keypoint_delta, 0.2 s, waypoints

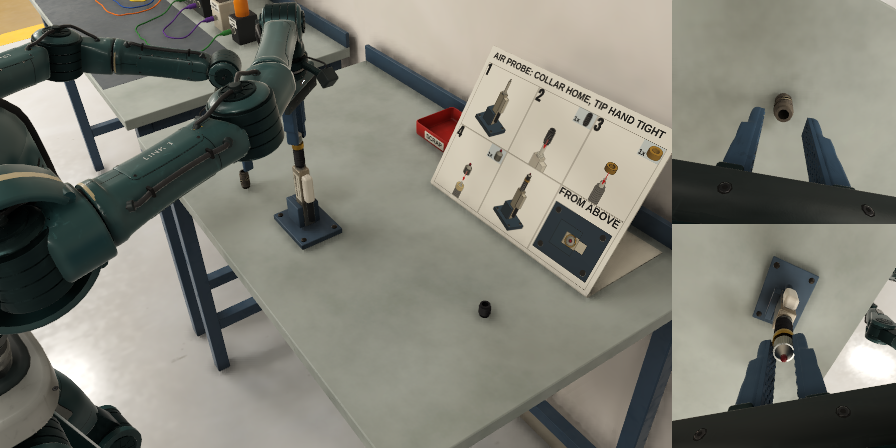R -116 639 1064, 0 100 0, -39 0 -92, 18. L -254 783 1211, 0 100 0, -66 0 75, 37. Base. Camera 850, -4 62 78, 100 7 0

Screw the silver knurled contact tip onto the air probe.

R500502500501500478499500522 L500500500
